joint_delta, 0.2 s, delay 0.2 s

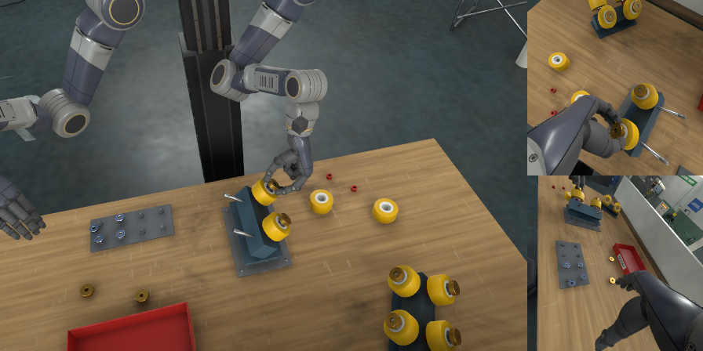R joints 69 44 -19 76 56 -113 -74, 389 -492 153, 0 1 -100, 71 70 0, 96, tips 15 -12 123, 21 106 124, 4 106 125, -13 107 122, -28 104 102. L joints 106 -39 -102 113 -25 -102 50, 426 57 127, 0 -71 -71, -50 -61 61, 24, tips 15 -27 125, 24 -65 126, 6 -67 126, -10 -40 66, -22 -39 59. Torso joints 665. Base. Camera 1010 -122 870, -63 16 -76, 25 97 0

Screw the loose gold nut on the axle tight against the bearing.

R500500500501501499501500 L477491539515516526444483t501484495i499508498m500508497r500500497l501500497 B500500500
